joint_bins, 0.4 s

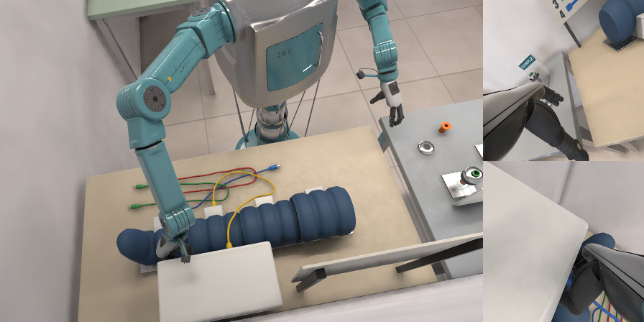R joints -63 127 15 70 105 -46 126, 473 -589 999, 32 23 -92, -35 -87 -34, 3, tips 16 34 105, 18 59 108, 6 45 63. L joints -13 41 -13 132 12 -70 37, 341 270 932, 0 0 -100, -100 0 0, 96, tips 15 12 123, 21 -106 124, 4 -106 125. Torso joints 430. Base. Camera 712 -454 1928, -42 15 -90, 48 88 -7

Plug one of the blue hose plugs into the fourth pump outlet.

127 128 129 127 129 128 128 16 125 110 137 124 146 138 128 128 128 128 128 128 128 128 128 128 255 128 128 128 128 128 128 128 128 128 128 128 128 128
